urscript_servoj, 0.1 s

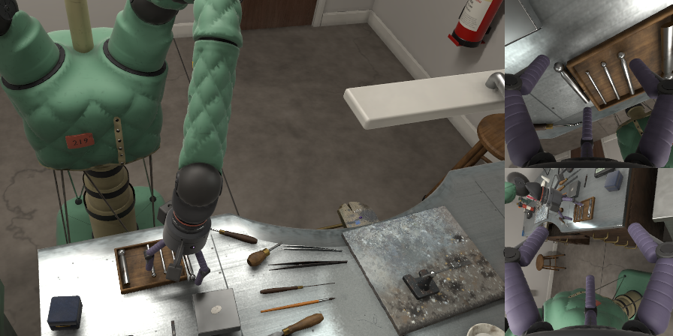R joints 37 -26 30 130 69 48 62, 390 -227 230, 65 58 -49, 50 -81 -29, 102. L joints -3 47 7 83 164 -44 16, 608 111 15, 0 -15 -99, 3 -99 15, 102. Torso joints 281. Camera 1108 7 873, -61 29 -74, 31 95 11
servoj([0.6442, -0.4459, 0.5280, 2.2612, 1.2104, 0.8378, 1.0811]) # right
rq_move(0) # right
servoj([-0.0459, 0.8250, 0.1279, 1.4421, 2.8553, -0.7714, 0.2837]) # left
rq_move(0) # left
set_torso([0.281])

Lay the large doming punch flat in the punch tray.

rq_move(55) # left
